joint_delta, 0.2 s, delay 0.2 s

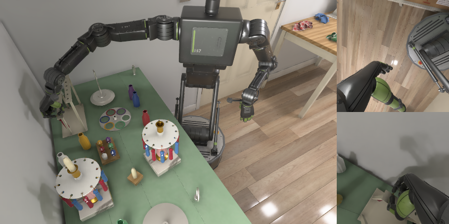R joints 91 76 -110 54 82 -55 45, 437 -705 896, -10 15 -98, 49 -85 -18, 3, tips 18 33 106, 19 58 108, 6 43 66, -10 40 58, -21 40 53. L joints -32 31 -13 126 16 -103 33, 84 267 699, -78 7 -62, -62 -20 76, 96, tips 15 12 123, 21 -106 124, 4 -106 125, -13 -107 122, -28 -104 102. Torso joints 427. Base. Camera 1026 -65 1630, -68 -10 -73, -13 99 -1

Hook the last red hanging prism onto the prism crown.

R504502501503498496499497t500503498i500496497m500500498r500501499l500501499 B500500500
